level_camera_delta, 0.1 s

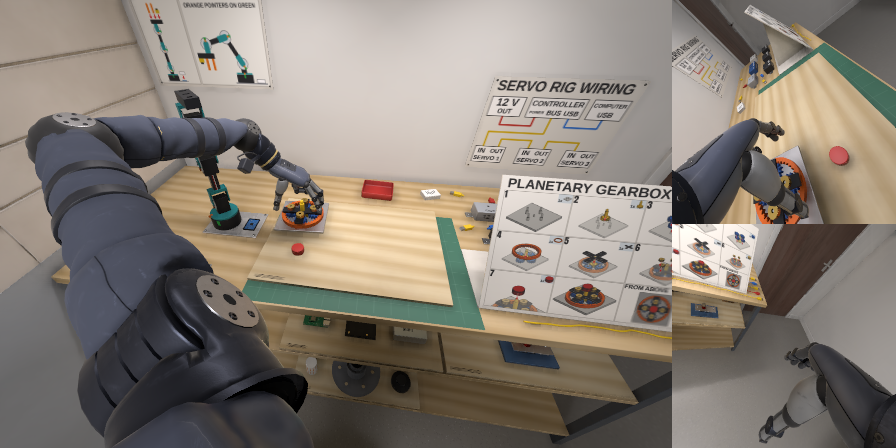R 534 277 -218, 0 100 0, 79 0 62, 96, tips 15 -12 123, 21 106 124, 4 106 125, -13 107 122, -28 104 102. L -104 434 592, 0 100 0, -100 0 -2, 96, tips 15 12 123, 23 -106 124, 6 -106 125, -10 -40 66, -21 -40 59. Base. Head 52 40. Camera 546, 0 64 77, 100 0 0

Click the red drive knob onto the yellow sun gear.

L500500491500497500500t500496501i500503501m500502500r500500500l500500499 B500500500
